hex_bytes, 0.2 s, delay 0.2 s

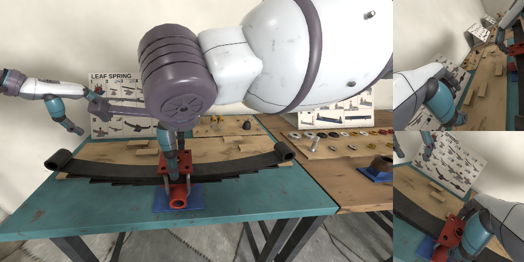R -55 260 300, -1 100 0, -8 0 100, 78, tips 21 7 153, 30 105 155, 6 106 155. L -335 227 427, 19 97 18, -69 26 -68, 57, tips 21 -19 153, 30 -97 155, 6 -96 155. Base. Head -4 31. Camera 396, 0 52 86, 100 0 0

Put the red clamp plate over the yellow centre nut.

7F38018018027E47FF784800800800800800800800800800800800800800800800861800800800800800800800800800800800800800800
